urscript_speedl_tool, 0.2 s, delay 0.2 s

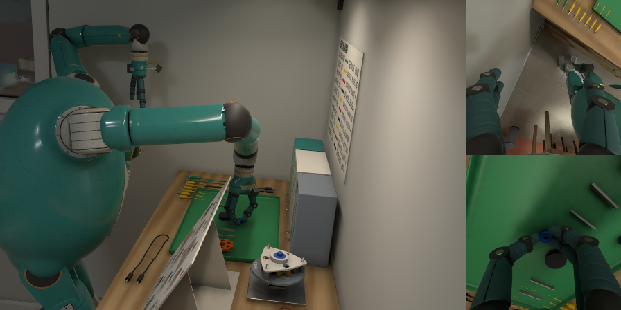R 69 667 1405, 1 100 -1, -86 0 -52, 12, tips 0 -14 145, 12 15 146, -12 15 146. L -315 392 1760, 0 100 0, 34 0 -94, 126, tips 0 75 145, 12 -74 147, -12 -74 147. Base. Camera 691, 2 31 95, 100 -7 0

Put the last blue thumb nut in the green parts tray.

speedl(in_tool([0.000, 0.000, 0.000, 0.00, 0.00, 0.00]), a=5) # right
rq_move(255) # right
set_thumb([0.000, -0.041, 0.017]) # right
set_index([0.000, 0.030, 0.009]) # right
set_middle([0.000, 0.027, 0.009]) # right
speedl(in_tool([0.000, 0.000, 0.000, 0.00, 0.00, 0.00]), a=5) # left
rq_move(0) # left
set_thumb([0.000, 0.000, 0.000]) # left
set_index([0.000, 0.000, 0.000]) # left
set_middle([0.000, 0.000, 0.000]) # left
set_base([0.000, 0.000, 0.00])
